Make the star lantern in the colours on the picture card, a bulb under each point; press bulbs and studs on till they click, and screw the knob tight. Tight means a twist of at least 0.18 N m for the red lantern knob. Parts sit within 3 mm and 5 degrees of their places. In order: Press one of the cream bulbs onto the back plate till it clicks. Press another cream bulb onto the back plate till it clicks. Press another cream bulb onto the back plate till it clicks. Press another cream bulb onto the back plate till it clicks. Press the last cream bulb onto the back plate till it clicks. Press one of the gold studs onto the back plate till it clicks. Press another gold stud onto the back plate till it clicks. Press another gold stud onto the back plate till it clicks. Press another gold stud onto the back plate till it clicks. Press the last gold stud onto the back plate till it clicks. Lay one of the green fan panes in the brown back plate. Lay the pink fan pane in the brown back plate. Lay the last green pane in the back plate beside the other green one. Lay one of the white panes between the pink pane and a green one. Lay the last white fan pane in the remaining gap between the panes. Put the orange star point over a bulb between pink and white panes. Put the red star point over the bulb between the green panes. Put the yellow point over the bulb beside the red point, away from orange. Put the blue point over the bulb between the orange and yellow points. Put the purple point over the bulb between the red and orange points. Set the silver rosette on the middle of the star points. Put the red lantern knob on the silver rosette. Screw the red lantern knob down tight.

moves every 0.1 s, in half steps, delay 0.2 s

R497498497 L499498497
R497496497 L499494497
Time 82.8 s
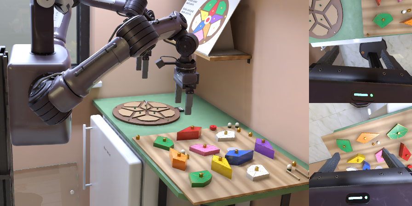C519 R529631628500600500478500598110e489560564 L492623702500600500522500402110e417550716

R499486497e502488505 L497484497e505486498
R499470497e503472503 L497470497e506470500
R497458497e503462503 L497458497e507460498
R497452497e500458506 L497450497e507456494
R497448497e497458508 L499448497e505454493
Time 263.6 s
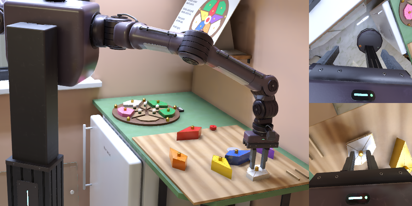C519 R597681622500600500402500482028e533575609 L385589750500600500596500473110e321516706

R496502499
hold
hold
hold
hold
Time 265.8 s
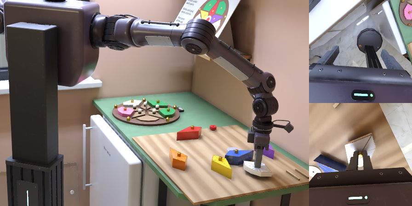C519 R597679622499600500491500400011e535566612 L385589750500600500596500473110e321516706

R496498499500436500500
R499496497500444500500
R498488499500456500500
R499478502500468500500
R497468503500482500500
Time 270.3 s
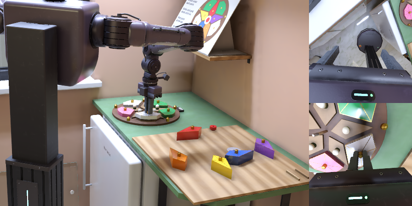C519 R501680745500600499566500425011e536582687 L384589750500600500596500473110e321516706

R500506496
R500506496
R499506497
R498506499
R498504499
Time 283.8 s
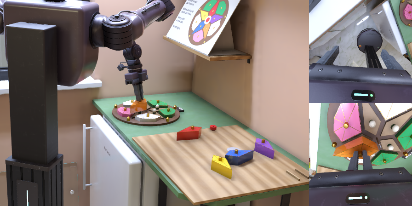C519 R491670759520597486556500583011e508559715 L384589750500600500596500473110e321516706

R499514497e500526504
R499510497e496518505
R501508496
R501506498
R501508498
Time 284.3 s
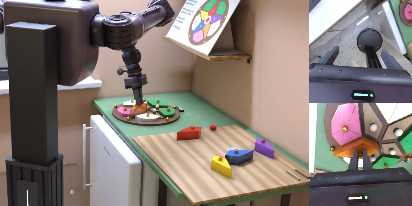C519 R491674759520597486556500583011e508564716 L384589750500600500596500473110e321516706

R499508497
R499506497
hold
hold
R499500497500500500515
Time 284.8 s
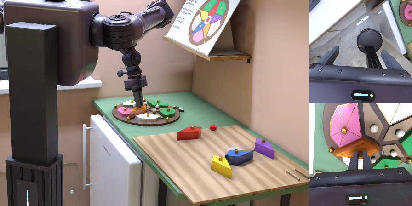C519 R491676759520597486556500583011e507566716 L384589750500600500596500473110e321516706

R499500497500500500514
hold
hold
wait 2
R501496496
R505486491
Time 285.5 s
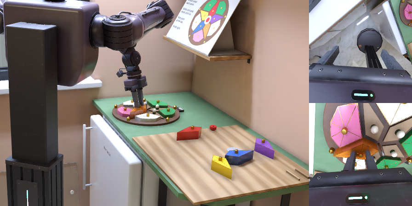C519 R491676759521597486556500583025e507566716 L384589750500600500596500473110e321516706

R514476484501500503500
R535478464503502503500
R553484443504502506500
R564492430504502508500e581496432
R568498427506504507503e584506418
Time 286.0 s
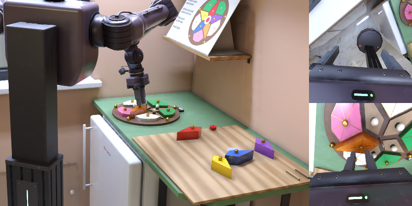C519 R495673755519597487556500583025e513562712 L384589750500600500596500473110e321516706

R570502426506504507500e575510413
R570502426504502508500e570518402
R568500427504502508500e563530393
R568500427504504506500e552530387
R568498425504504506500
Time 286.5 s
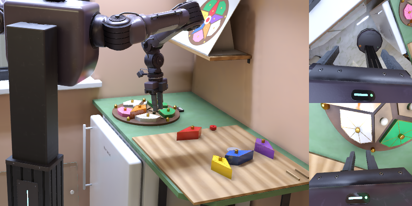C519 R514672736512599492558500581028e536563687 L384589750500600500596500473110e321516706

R569496423506502507500
R571494424506502507500e517528380
R571494424504504506500e504530386
R565498428504504506500
R553502437504502506500
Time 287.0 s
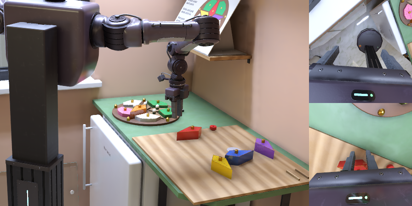C519 R533672715505600497560500580028e546571653 L385589750500600500596500473110e321516706

R538504456503502503500
R522504474
R509502488
R499500497500500500500
R498498499
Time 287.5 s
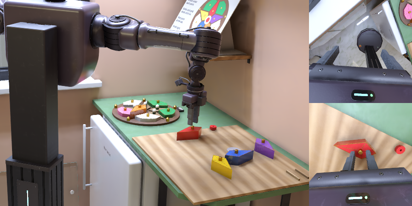C519 R547673701500600500562500578028e544576633 L385589750500600500596500473110e321516706

hold
hold
R494504500
R493510502
R494512500
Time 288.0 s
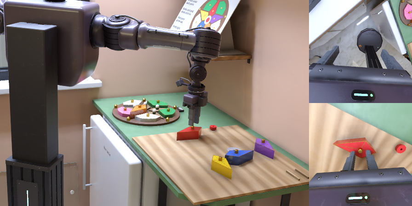C519 R547673701500600500562500578028e544576632 L385589750500600500596500473110e321516706

R496512500
R496508499
R496506499500500500472
hold
R497500501
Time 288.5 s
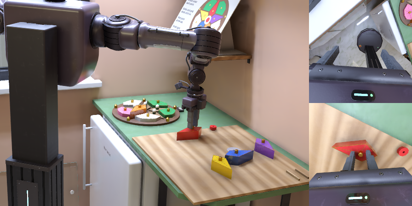C519 R546676701500600500562500578028e544576634 L385589750500600500596500473110e321516706

hold
hold
hold
hold
hold
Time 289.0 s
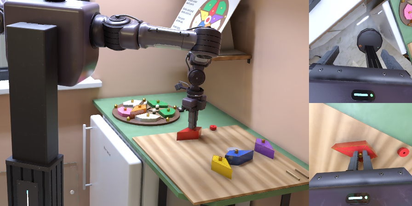C519 R546677701500600500562500578011e544576635 L385589750500600500596500473110e321516706

hold
R498486499500502500500
R499474497500506500500
R499478497500516500500
R498490499500528500500
R498496499500542500500
R498498499500556500500
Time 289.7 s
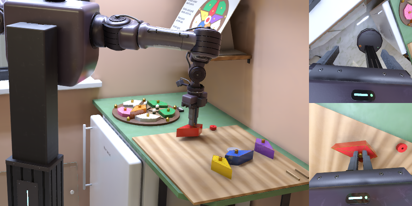C519 R546673701500600500569500572011e544576633 L385589750500600500596500473110e321516706

R499498497500570500500
R497498497500578500500
R497498497500580500500
R496498499501582498500
R496498499500582500500
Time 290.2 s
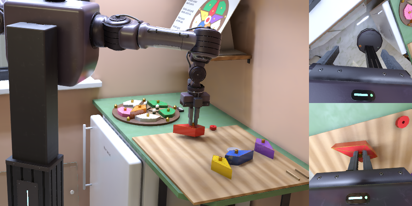C519 R547673701500600500598500518011e544576633 L385589750500600500596500473110e321516706

R499496497500582500500
R499496497500582500500
R497498497500582500500
R498498499500582500500
R498498499500582500500
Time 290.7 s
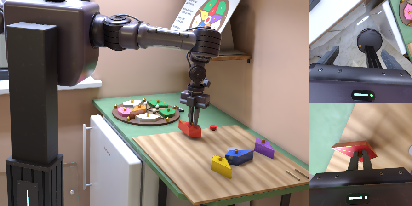C519 R547673701500600500582500442011e544576633 L385589750500600500596500473110e321516706

R496498499498580499500
R496498499498580499500
R498498499500582500500
R498498499500582500500
R498498499500582500500
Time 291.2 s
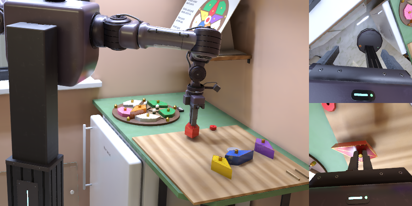C519 R546673701500600500516500401011e544576633 L385589750500600500596500473110e321516706

R498498499501580498500
R496498499500574500500
R497496497500564500500
R500494496500550500500
R500492494500538500500
